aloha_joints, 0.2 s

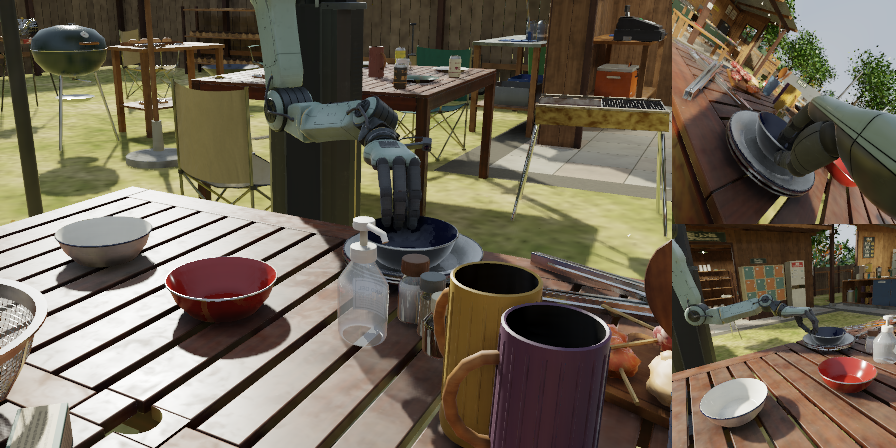R joints -63 6 94 -38 -43 42, 438 524 62, 40 29 -87, 70 51 50, 1, tips 19 46 148, 28 67 150, 5 64 150, -16 72 144. Torso joints 580. Camera 1464 970 421, -83 -47 -31, -50 87 0
[-1.105, 0.110, 1.646, -0.668, -0.754, 0.725, 0.01, 0.019, 0.046, 0.148, 0.028, 0.067, 0.150, 0.005, 0.064, 0.150, -0.016, 0.072, 0.144, 0.580]

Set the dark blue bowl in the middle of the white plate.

[-1.105, 0.110, 1.646, -0.668, -0.754, 0.726, 0.03, 0.019, 0.045, 0.148, 0.028, 0.070, 0.150, 0.005, 0.067, 0.150, -0.016, 0.075, 0.144, 0.580]
